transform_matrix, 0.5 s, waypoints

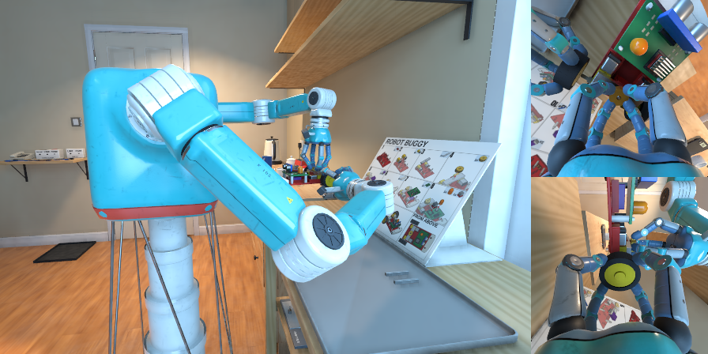R 480 -25 953, 0 100 1, 70 -1 71, 49, tips 0 -31 122, 32 0 122, 0 32 123, -31 0 122. L 465 54 986, -7 3 -100, -99 13 7, 19, tips 0 16 122, 17 0 122, 0 -16 122, -15 0 123. Base. Camera 63 -761 1111, 27 95 -17, 96 -27 -1
right matrix: -0.715 0.699 -0.001 0.480 -0.009 -0.008 1.000 -0.025 0.699 0.715 0.011 0.953; gripper: 0.049; thumb: 0.000 -0.031 0.122; index: 0.032 0.000 0.122; middle: 0.000 0.032 0.123; ring: -0.031 0.000 0.122
left matrix: -0.128 -0.990 -0.067 0.465 -0.992 0.126 0.026 0.054 -0.018 0.070 -0.997 0.986; gripper: 0.019; thumb: 0.000 0.016 0.122; index: 0.017 0.000 0.122; middle: 0.000 -0.016 0.122; ring: -0.015 0.000 0.123
base: 0.000 0.000 0.000

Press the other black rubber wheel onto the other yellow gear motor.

right matrix: -0.714 0.700 -0.001 0.481 -0.009 -0.008 1.000 -0.022 0.700 0.714 0.012 0.953; gripper: 0.034; thumb: 0.000 -0.004 0.110; index: -0.005 0.001 0.102; middle: 0.003 -0.006 0.102; ring: 0.006 0.001 0.101
left matrix: -0.128 -0.989 -0.070 0.464 -0.992 0.126 0.027 0.054 -0.017 0.073 -0.997 0.987; gripper: 0.004; thumb: -0.001 -0.008 0.105; index: -0.014 -0.010 0.100; middle: -0.008 0.018 0.097; ring: 0.019 -0.008 0.096
